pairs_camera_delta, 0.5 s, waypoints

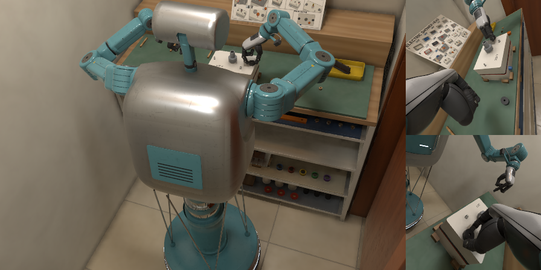R 208 -314 1662, 10 66 74, -98 -5 18, 12, tips 14 28 125, 16 64 125, 6 44 70. L -98 -365 1706, 10 66 74, -87 42 -26, 0, tips 21 -44 80, 17 -48 125, 7 -43 75. Base. Camera 1984, -10 -66 -74

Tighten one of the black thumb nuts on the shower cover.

R: position x=+0 y=+0 z=+0 grip=+6 thumb thumb_x=-9 thumb_y=-3 thumb_z=-1 index index_x=+8 index_y=+3 index_z=-1 middle middle_x=+0 middle_y=+0 middle_z=+0 | L: position x=+0 y=+0 z=+0 thumb thumb_x=+0 thumb_y=-1 thumb_z=+0 index index_x=+0 index_y=+0 index_z=+0 middle middle_x=+0 middle_y=+0 middle_z=+0
